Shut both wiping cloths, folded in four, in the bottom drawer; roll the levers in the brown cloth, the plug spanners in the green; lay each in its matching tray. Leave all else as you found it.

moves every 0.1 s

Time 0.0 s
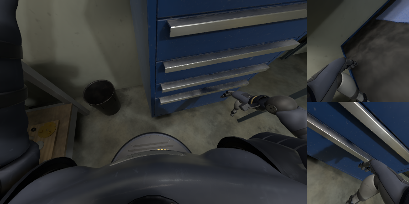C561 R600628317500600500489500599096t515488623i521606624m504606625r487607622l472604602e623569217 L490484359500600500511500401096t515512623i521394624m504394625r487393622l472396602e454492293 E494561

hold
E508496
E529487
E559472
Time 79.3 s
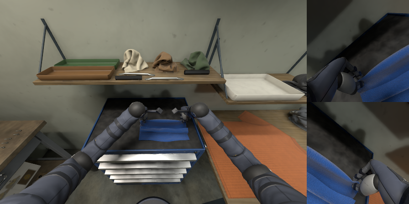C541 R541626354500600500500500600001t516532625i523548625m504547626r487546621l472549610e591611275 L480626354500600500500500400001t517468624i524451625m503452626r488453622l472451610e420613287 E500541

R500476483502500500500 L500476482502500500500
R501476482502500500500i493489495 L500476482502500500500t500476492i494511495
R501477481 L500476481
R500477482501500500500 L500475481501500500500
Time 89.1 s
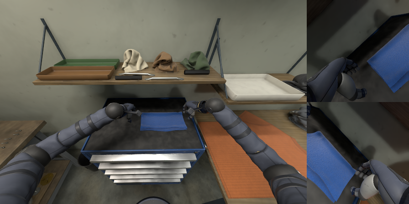C541 R548620359497600509471491595037t515521624i521573626m504573625r487573622l472575609e603602272 L460624359501599512485512402056t515489624i521418625m504418625r487417622l473414609e389595286 E500541

R502498493 L516509499497513500500
R502498492499500500500 L515509499497513501500
R502498492 L516507500498513501500
R503498493499500500500 L516506500498513500500
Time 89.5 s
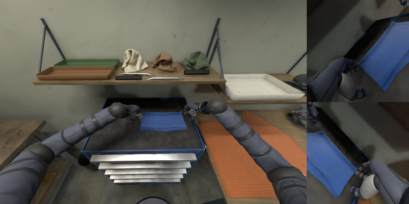C541 R549619356498600508471492595037t515521624i521573626m504573625r487573622l472575609e605602271 L467628358502600508466508406057t515489624i521418625m504417625r487416622l473414609e391595288 E500541

R503499493 L515505500498513500500
R502499492499500500500 L514504499498513500500
R502499492499500499500 L513503500498513500500
R502498492499500499500 L513502500499513501500
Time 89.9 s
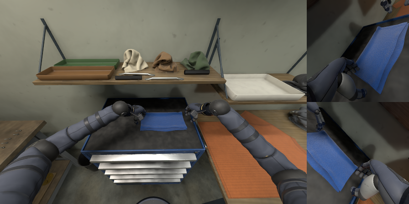C541 R550619352498600506471493596037t515521624i521573626m504573625r487573622l472575609e607601269 L474630358502600504448505415057t515489624i521418625m504417625r487416622l473414609e393594291 E500541

R501498492 L513501501500513501500
R501498492499500500500 L512501502500513500500
R502499492 L512501502500513500500
R503499492499500500500 L511500502500513500500
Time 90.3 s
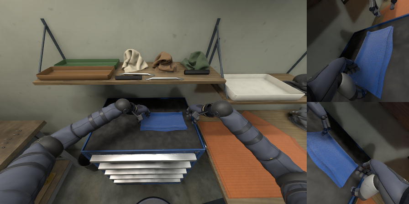C541 R551618349499600505471494596037t515521624i521573626m504573625r487573622l472575609e609600267 L479630358502600503432504427057t515489624i521418625m504417625r487416622l473414609e396593294 E500541

R502498493 L511500502500513500500
R502497493499500500500 L511501502499513501500
R502498493 L512501502499513501500
R502499492499499499500 L512500503500513500500e509494509
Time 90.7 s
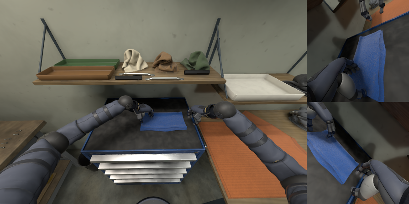C541 R552617346499600504471495596037t515521624i521573626m504573625r487573622l472575609e610599265 L484631359501600502419502441057t515489624i521418625m504417625r487416622l473414609e400591297 E500541

R502499492 L512501503500514500500
R502498492499500500500 L511500503500513500500
R502498492 L512501502499513501500
R502499492499500500500 L513501503500513501500
